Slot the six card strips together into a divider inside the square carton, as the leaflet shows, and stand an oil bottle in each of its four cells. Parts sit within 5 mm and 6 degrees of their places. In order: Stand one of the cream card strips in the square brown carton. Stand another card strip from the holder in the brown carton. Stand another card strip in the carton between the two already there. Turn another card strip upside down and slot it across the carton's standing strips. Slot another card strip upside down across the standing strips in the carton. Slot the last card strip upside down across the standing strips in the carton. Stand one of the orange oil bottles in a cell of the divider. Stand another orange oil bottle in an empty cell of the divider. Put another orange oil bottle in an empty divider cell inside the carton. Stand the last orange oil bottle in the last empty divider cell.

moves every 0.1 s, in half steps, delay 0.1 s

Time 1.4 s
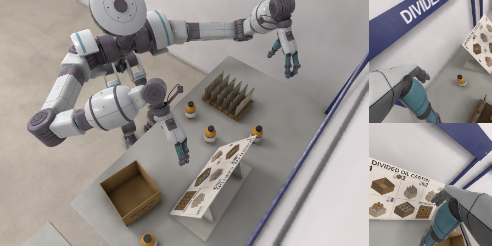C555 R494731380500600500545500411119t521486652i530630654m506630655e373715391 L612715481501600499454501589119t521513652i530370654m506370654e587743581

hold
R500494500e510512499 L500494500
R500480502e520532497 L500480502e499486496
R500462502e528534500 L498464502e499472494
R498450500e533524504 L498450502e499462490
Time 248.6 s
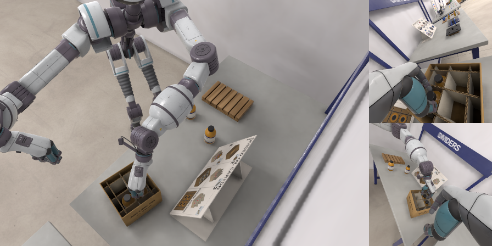C555 R382714357500600500599500488018t522531653i523585655m509554592e319726437 L456772352500600499512501599017t522469653i523416655m509446582e524701472

L500472500m500500503
L500472500i500499500
L500480500
Lm500500503
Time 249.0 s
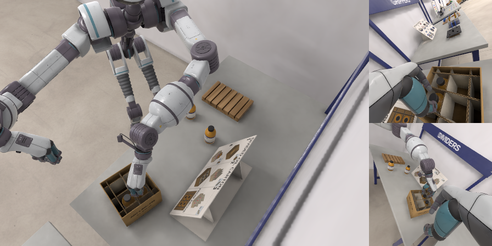C555 R382714357500600500599500488018t522531653i523585655m509554592e319726437 L456766352500600499512501599017t522469653i523415655m509446585e525699472

hold
Lm500500503
L502498500t500501500i500499500m500500503
L500482500t500505500i499496500
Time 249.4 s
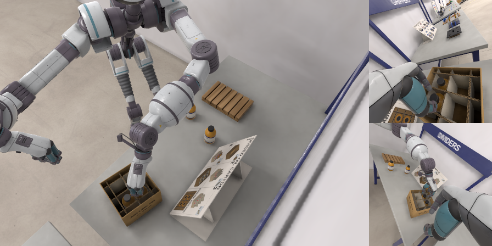C555 R382714357500600500599500488018t522531653i523585655m509554592e319726437 L456766352500600499512501599017t522469653i523415655m509446588e525699473

L502464502m500500503e503478504
L507450507m500500503e509470507
L519448518e524466515
L544466542m500500502e559468530
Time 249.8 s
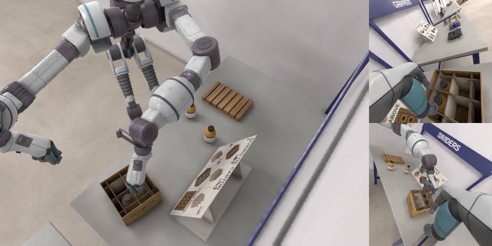C555 R382714357500600500599500488018t522531653i523585655m509554592e319726437 L457758353500600499512501599024t521473653i522411655m509446591e526695473

L568490565e589480548
L581504578e601490559
L584504579e598490563
L580508582e592488568
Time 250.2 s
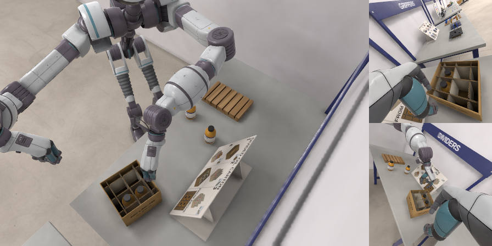C555 R382714357500600500599500488018t522531653i523585655m509554592e319726437 L472756367500600498512502599024t521473653i522411655m509446593e542690483

L578506580e584492567
L578506580e583498573
L582506580e579498578
L582506580e573500579
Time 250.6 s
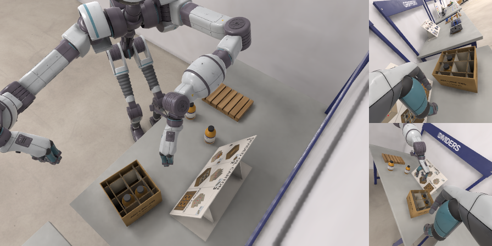C555 R381714357501600500599500488018t522531653i523585655m509554592e319726437 L488757384500600498512502599024t521473653i522411655m509446593e561688498

L582506580e570500583
L580506580e566504586
L580506580e560506587
L580506580e557502593
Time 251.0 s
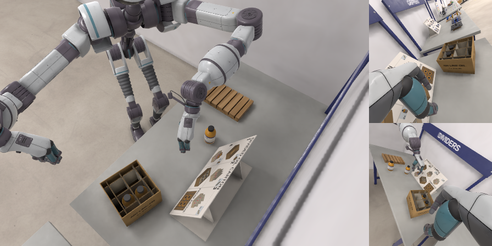C555 R382714357500600500599500488018t522531653i523585655m509554592e319726437 L505758401500600498512502599024t521473653i522411655m509446593e577688516

L582508580504500501500e551506592
L582506580e548506596
L580506580
L577506576502500500500
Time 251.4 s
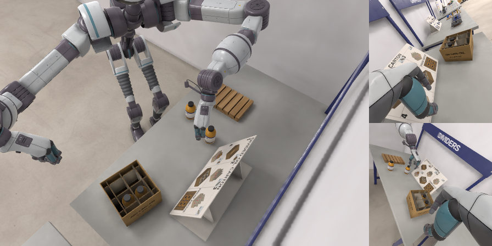C555 R382714357501600500599500488018t522531653i523585655m509554592e319726437 L523759418500600499512501599024t521473653i522411655m509446593e589689536

L570510569e531512591
L549520550
L526526527
L509522509
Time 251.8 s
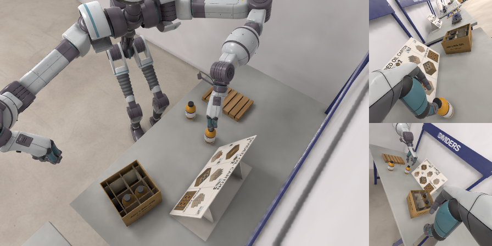C555 R382713357500600500599500488018t522531653i523585655m509554592e319726437 L535762431500600499512501599024t521473653i522411655m509446593e595693555

hold
hold
hold
hold
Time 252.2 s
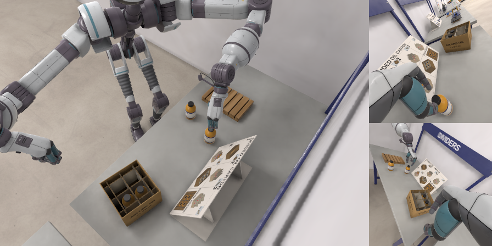C555 R382714357500600500599500488018t522531653i523585655m509554592e319726437 L536764431500600500512500599024t521473653i522411655m509446593e596694556

hold
hold
L500516500
L500530500
L502534500
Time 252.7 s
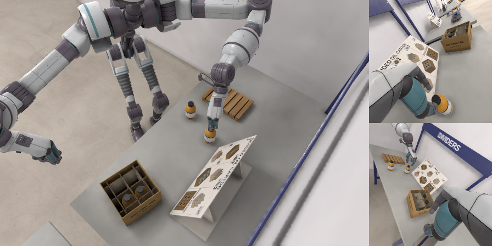C555 R382714357500600500599500488018t522531653i523585655m509554592e319726437 L536765431500600500512500599024t521473653i522411655m509446593e596694556

L500530500
L500528500
L500522500e499504496
L500514500
